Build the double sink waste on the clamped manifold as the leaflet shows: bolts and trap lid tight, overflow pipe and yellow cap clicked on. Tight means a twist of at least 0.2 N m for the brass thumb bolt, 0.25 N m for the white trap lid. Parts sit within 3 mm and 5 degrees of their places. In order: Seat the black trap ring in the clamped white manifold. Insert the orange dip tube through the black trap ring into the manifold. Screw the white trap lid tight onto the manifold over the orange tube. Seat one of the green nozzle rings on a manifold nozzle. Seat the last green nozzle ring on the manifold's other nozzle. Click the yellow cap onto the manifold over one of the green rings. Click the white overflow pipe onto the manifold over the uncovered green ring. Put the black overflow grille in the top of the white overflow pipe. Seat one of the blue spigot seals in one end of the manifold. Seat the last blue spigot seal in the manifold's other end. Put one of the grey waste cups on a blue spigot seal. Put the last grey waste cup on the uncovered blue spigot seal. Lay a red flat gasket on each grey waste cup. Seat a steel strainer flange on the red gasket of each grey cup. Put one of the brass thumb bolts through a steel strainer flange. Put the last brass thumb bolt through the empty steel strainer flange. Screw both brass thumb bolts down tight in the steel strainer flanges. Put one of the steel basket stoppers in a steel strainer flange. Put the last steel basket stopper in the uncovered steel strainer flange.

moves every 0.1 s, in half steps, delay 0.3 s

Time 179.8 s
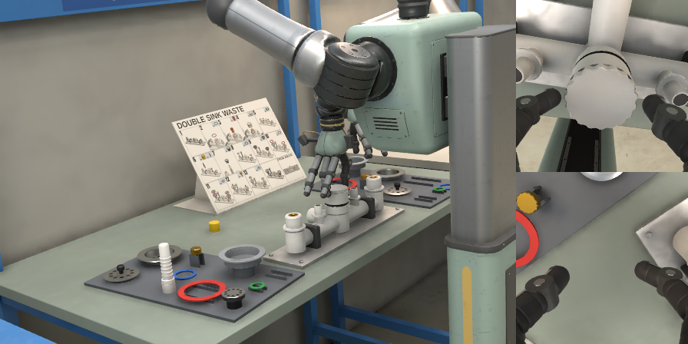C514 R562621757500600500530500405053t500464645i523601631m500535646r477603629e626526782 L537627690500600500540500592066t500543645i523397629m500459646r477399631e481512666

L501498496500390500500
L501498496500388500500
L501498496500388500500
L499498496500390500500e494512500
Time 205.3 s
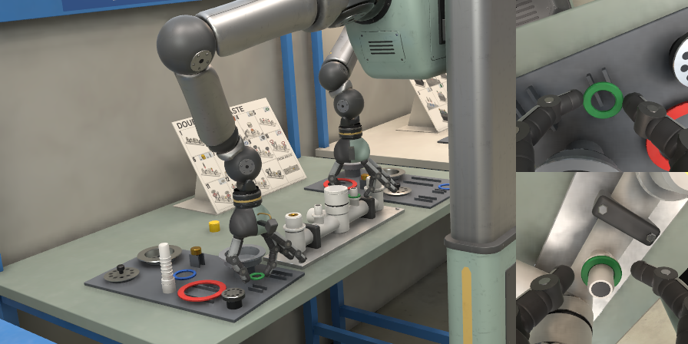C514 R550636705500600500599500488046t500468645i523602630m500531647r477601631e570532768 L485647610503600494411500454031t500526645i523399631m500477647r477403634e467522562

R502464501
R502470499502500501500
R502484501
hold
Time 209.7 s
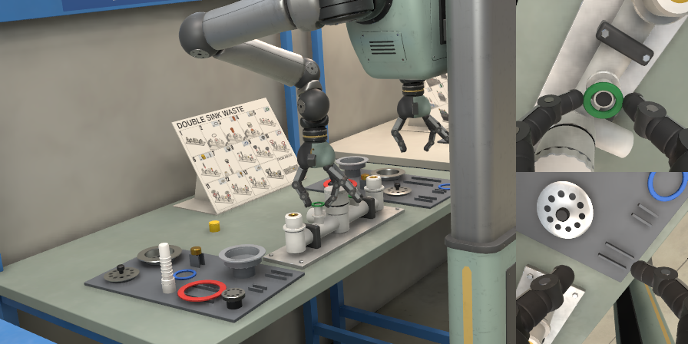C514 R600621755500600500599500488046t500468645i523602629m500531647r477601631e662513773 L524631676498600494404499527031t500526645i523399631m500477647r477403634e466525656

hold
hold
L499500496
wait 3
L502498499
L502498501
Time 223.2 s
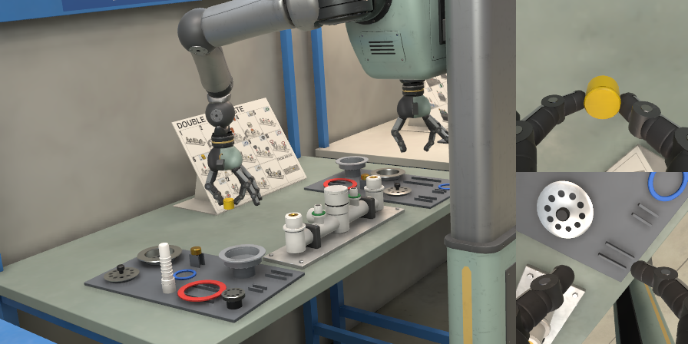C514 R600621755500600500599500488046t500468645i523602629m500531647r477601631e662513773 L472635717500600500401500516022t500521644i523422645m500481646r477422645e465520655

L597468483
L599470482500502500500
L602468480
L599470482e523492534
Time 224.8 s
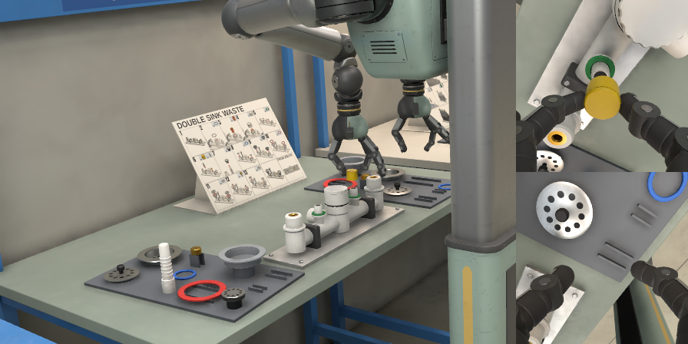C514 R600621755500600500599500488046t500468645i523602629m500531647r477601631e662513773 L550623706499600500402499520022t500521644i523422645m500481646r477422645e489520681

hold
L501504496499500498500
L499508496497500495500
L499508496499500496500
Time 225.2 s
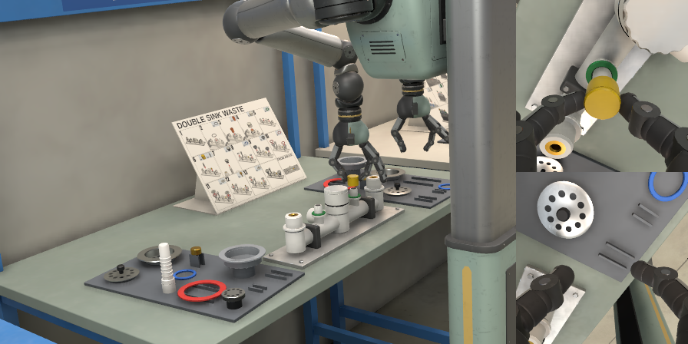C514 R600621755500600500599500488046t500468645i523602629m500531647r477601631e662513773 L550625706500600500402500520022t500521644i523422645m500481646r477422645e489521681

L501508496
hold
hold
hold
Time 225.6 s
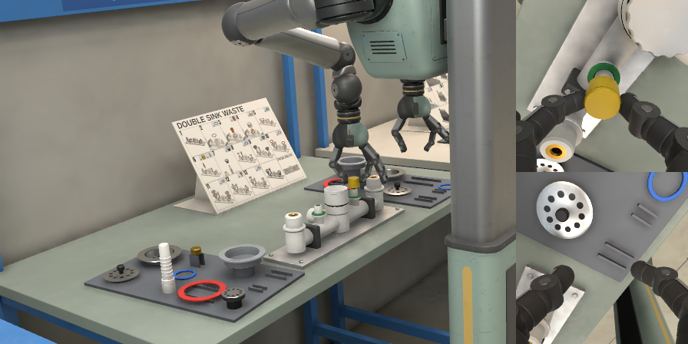C514 R600621755500600500599500488046t500468645i523602629m500531647r477601631e662513773 L550627706502600499402502520022t500521644i523422645m500481646r477422645e488522680

L499498498
hold
L497504497
L499512498
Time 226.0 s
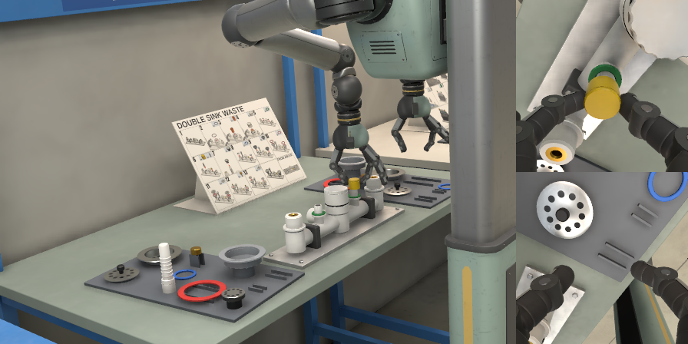C514 R600621755500600500599500488046t500468645i523602629m500531647r477601631e662513773 L550627706502600499402502520022t500521644i523422645m500481646r477422645e488523680

L501516496
L501516496
L501518496
L499518498
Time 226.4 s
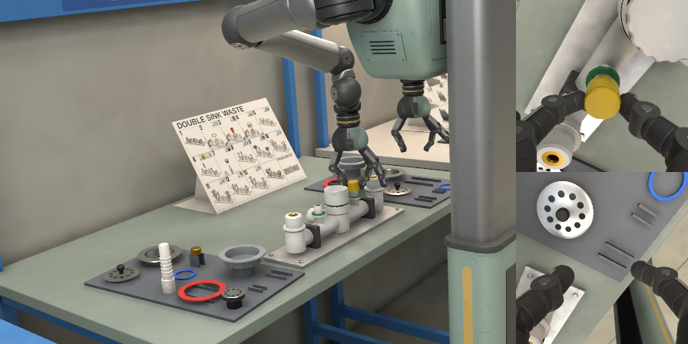C514 R600621755500600500599500488046t500468645i523602629m500531647r477601631e662513773 L549630706502600499402502520022t500521644i523422645m500481646r477422645e488524680

L501514498
L501514496
L501512496
hold
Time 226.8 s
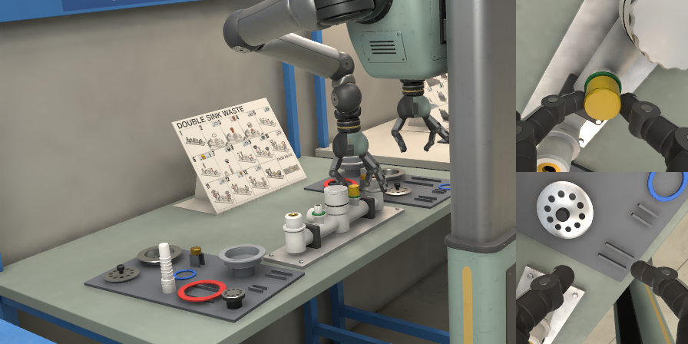C514 R600621755500600500599500488046t500468645i523602629m500531647r477601631e662513773 L549633706502600499402502520022t500521644i523422645m500481645r477422645e489526680

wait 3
L501506496t500488497m500517495
L501502496t500491498m500513497
L501498496t500493498m500510497
L501494496t500494498m500508498
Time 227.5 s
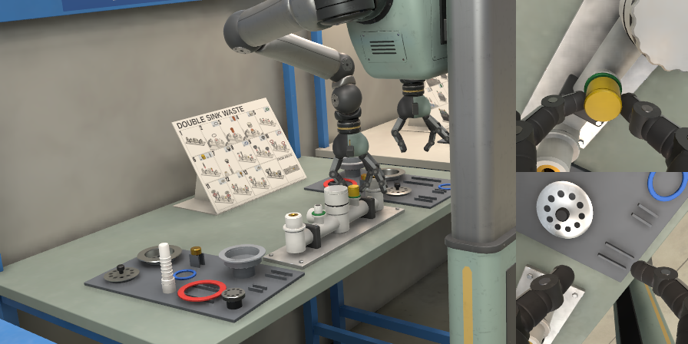C514 R600621755500600500599500488046t500468645i523602629m500531647r477601631e662513773 L550633706502600499402502520022t500521644i523422645m500482645r477422645e489526680

L501492496i500499500m500507498r500499500
L501492496t500495499i500498499m500506499r500498499
L501492496i500496498m500505499r500496498
Lt500495499i500495497r500495497
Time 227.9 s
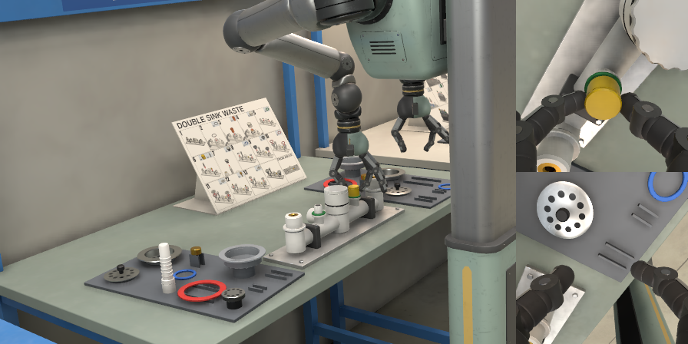C514 R600621755500600500599500488046t500468645i523602629m500531647r477601631e662513773 L550632706502600499402502520023t500522645i523422645m500481646r477422645e489526680

Lt500495499i500494497r500494497
Li500494497m500504499r500494497
Lt500497499i500497499m500503499r500497499
L501494496t500499500i500501501m500501500r500501501
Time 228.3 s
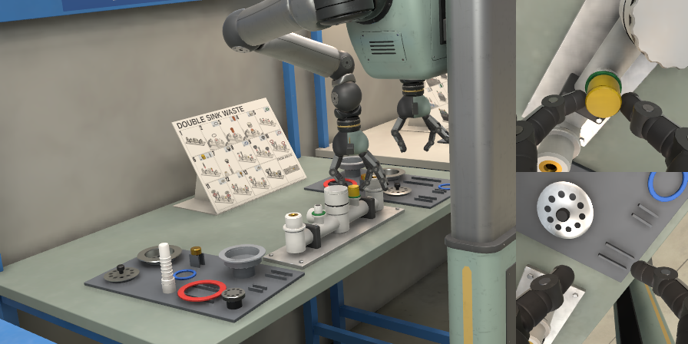C514 R600621755500600500599500488046t500468645i523602629m500531647r477601631e662513773 L550631706502600499402502520024t500523645i523418643m500481647r477418643e489525680

Lt500501500i500504502m500499500r500504502
L501492498
L501492498m500499500
Lt500501500m500499500
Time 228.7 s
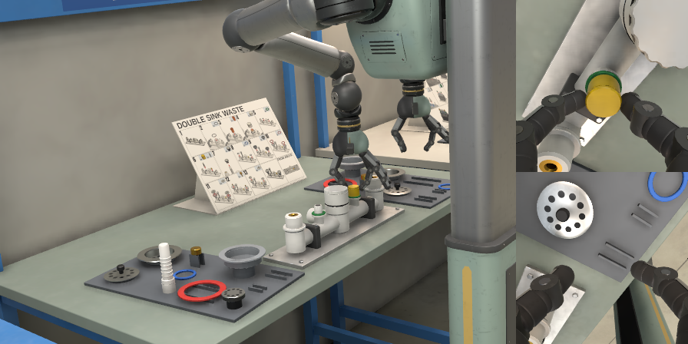C514 R600621755500600500599500488046t500468645i523602629m500531647r477601631e662513773 L550631705502600499402502520026t500524646i523415642m500480647r477415642e489525680

L499492496t500503500m500497500
L495474494t500507499i500493496m500493500r500493496
L488458492t500507499i500487492m500492500r500487492
L466454473t500505499i500487492r500487491
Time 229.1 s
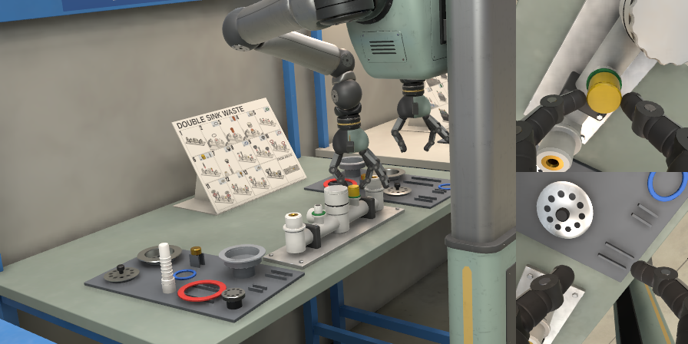C514 R600621755500600500599500488046t500468645i523602629m500531647r477601631e662513773 L550630706502600499402502520028t500525646i523418643m500479647r477418643e488524680

L443460452i500489492r500488492e447460461
L423468442i500491493r500492494
L418478440i500493495r500494495
L419486436500498500500
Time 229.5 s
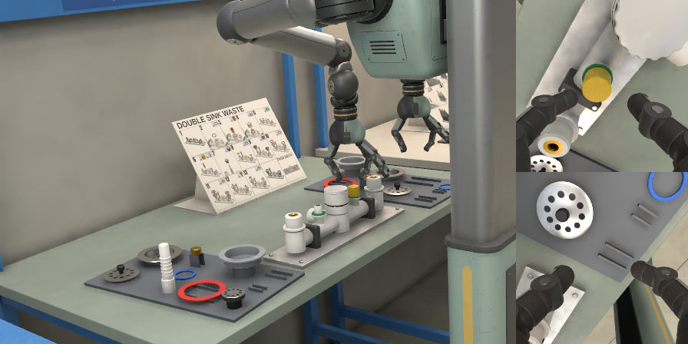C514 R600621755500600500599500488046t500468645i523602629m500531647r477601631e662513773 L545621702502600499402502520042t500531645i523406636m500471647r477406636e480517675

L420490432499498502500r500496496
L419494430r500496496
L419494430e446480401
L418494432e454476396
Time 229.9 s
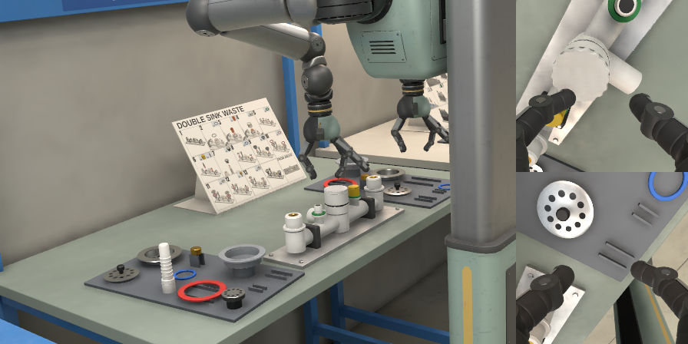C514 R600621755500600500599500488046t500468645i523602629m500531647r477601631e662513773 L526617689502600499402502519044t500532645i523398629m500471647r477402633e465512657

L419492434e461478392
L419494436499498502500e471484387
L417498436r500496496e478488385
L421502435
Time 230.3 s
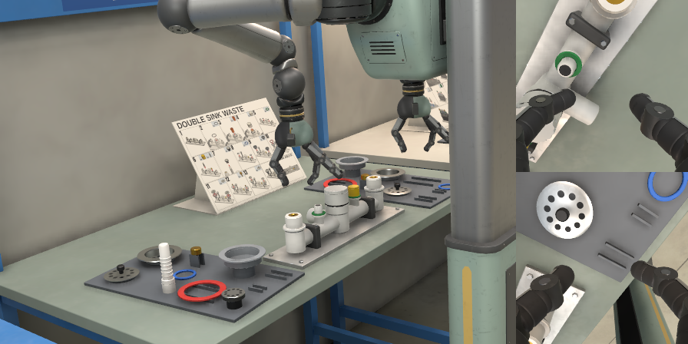C514 R600621755500600500599500488046t500468645i523602629m500531647r477601631e662513773 L508616674502600499402502519044t500532645i523398630m500471647r477402634e454508634

L424506434502498501500e494510373
L422508431e506516368
L420506430
L416504431499500502500r500496497e524508392
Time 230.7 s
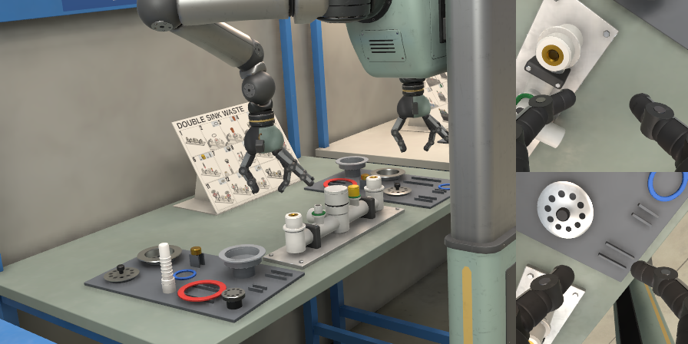C514 R600621755500600500599500488046t500468645i523602629m500531647r477601631e662513773 L490616660501600499402501518044t500532645i523398630m500471647r477403634e451507606

Re498504499 L414506433e527512402
L413506435499498502500
L414504437r500496496
L416504438
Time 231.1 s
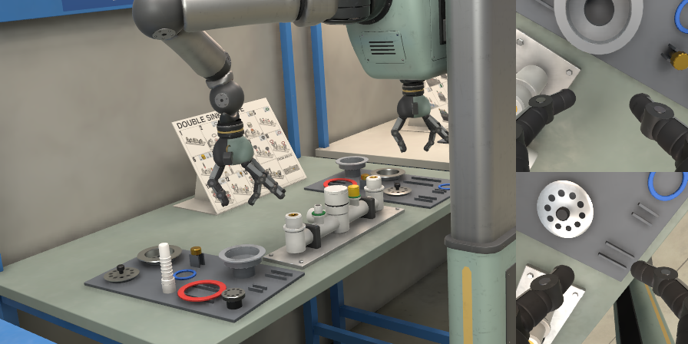C514 R600621755500600500599500488046t500468645i523602629m500531647r477601631e662513772 L472617645501600500402501517044t500532645i523398630m500471647r477402633e456509581

L419504443r500496497
L420506441r500497498
L423508442499498502500r500497497
L440506451
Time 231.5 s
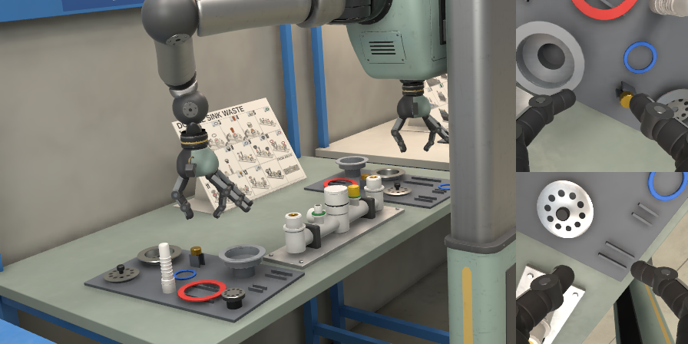C514 R600621755500600500599500488046t500468645i523602629m500531647r477601631e662513772 L453619632501600500401501517044t500532645i523398630m500471647r477401632e462510568

L457502462r500498498
L478500481
L495498494
hold
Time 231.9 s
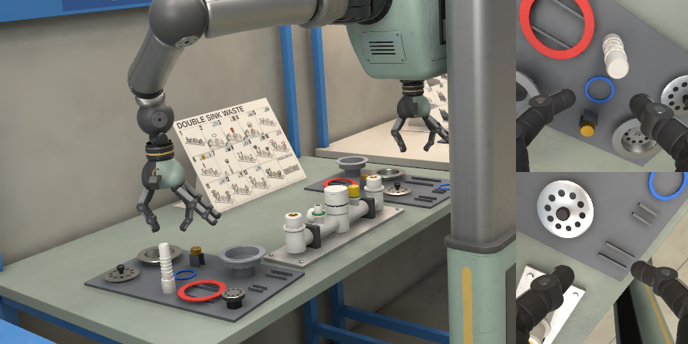C514 R600621755500600500599500488046t500468645i523602629m500531647r477601631e662513773 L438620621501600500401501516044t500532645i523398630m500471647r477400631e465510563

hold
hold
hold
hold
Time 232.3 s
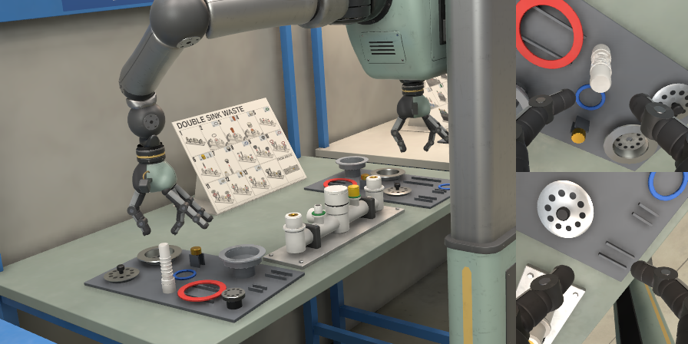C514 R600621755500600500599500488046t500468645i523602629m500531647r477601631e662513773 L436620619500600500401500516044t500532645i523398630m500471647r477399631e465510563

L504498501
hold
hold
hold
L503514497t500497500m500502499r500499499
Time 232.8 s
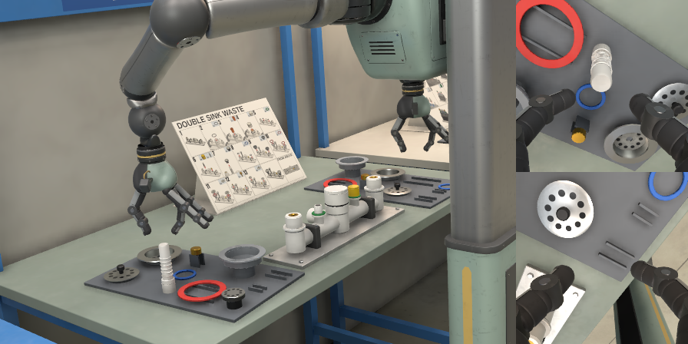C514 R600621755500600500599500488046t500468645i523602629m500531647r477601631e662513773 L436620619500600500401500516044t500532645i523398630m500471647r477399630e465510563

L504530495502500501500t500498500m500505499
L501536496t500497500i500503502m500506499r500501501
L500536500i500500499m500501500r500498498
L501528502t500497500i500501500m500503500r500498498
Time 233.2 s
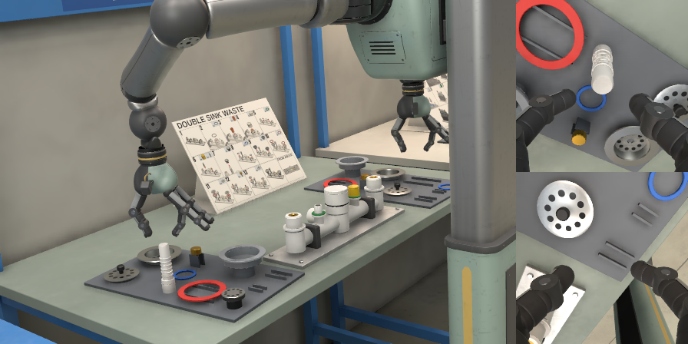C514 R600621755500600500599500488046t500468645i523602629m500531647r477601631e662513773 L437624619500600500401500516041t500531645i523398630m500472646r477399631e465511564

L502520501t500499500i500497498m500498500r500497497
L502510501i500499499
Li500499499r500496496
L501498498
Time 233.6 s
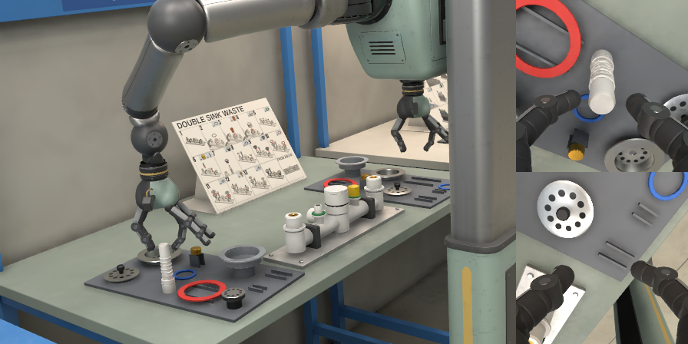C514 R600621755500600500599500488046t500468645i523602629m500531647r477601631e662513773 L436630619500600500401500516035t500529645i523399630m500476646r477400632e463513566

Li500497497
Li500496496
Li500496496
L502500499t500497500i500497497m500503500r500498498
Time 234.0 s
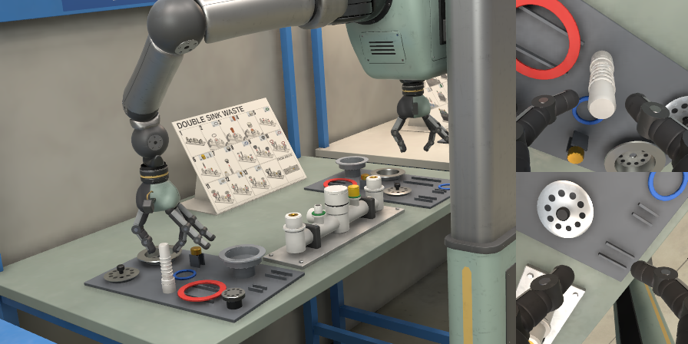C514 R600621755500600500599500488046t500468645i523602629m500531647r477601631e662513772 L436631619500600500401500516037t500529645i523401632m500473646r477400631e463513566

L502502499t500494500m500506500
L502504499t500490500m500509500
L502502499t500489500m500510500r500497497
Lt500496499i500497497m500505499r500497498
Lt500500501i500496496m500500501r500497497
L502498499t500497499i500496497m500506498
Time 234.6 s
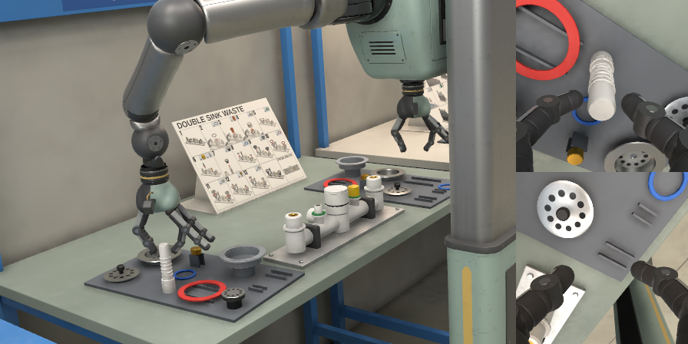C514 R600621755500600500599500488046t500468645i523602629m500531647r477601631e662513773 L436632619500600500401500516025t500522645i523401633m500480646r477401632e463513567

Lt500490497i500499499m500515495r500502502
L502496499t500484494i500503502m500523490r500506505
L501492498i500506505
L501486498t500484494i500506505m500522490r500506505
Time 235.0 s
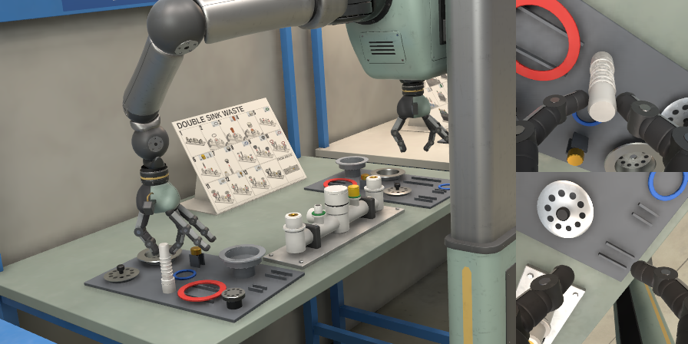C514 R600621755500600500599500488046t500468645i523602629m500531647r477601631e662513773 L437632619500600500401500516018t500520645i523400632m500483646r477399630e463513567

L502482499i500507505r500506505
L502478499r500507505
L502474499i500504503
L500478500i500505503
